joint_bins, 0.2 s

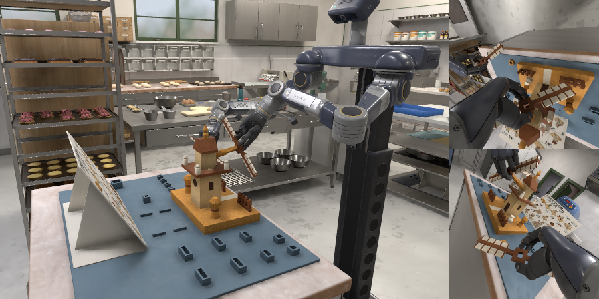R joints 78 54 -81 85 95 -55 -54, 523 -290 1019, 22 22 -95, 68 67 31, 27, tips 15 25 124, 24 66 125, 5 67 125, -11 43 56, -22 42 51. L joints 14 74 -80 96 41 -82 -57, 546 -7 1122, 85 29 -44, 13 70 70, 27, tips 15 -26 124, 23 -67 125, 6 -67 125, -10 -43 56, -22 -42 51. Torso joints 706. Base. Camera 1132 979 1448, -45 -85 -28, -88 47 1

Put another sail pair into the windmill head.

128 128 128 128 128 128 128 32 127 128 128 128 128 128 128 128 129 128 128 128 128 128 128 128 128 128 126 128 130 125 32 128 128 128 128 128 128 128 128 128 128 128 128 128 128 128 128 128 128 128
